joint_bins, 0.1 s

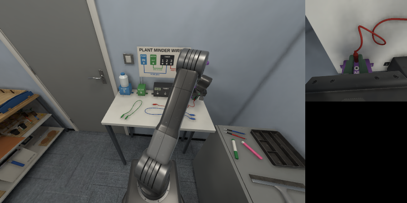R joints 28 50 65 12 46 -33, 635 -344 931, 36 -2 -93, 5 100 0, 12. Torso joints 455. Base. Head 1 41. Camera -83 0 1505, 76 2 -65, 2 -100 0

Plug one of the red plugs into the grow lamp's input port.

128 130 125 129 129 129 0 128 128 128 128 128 128
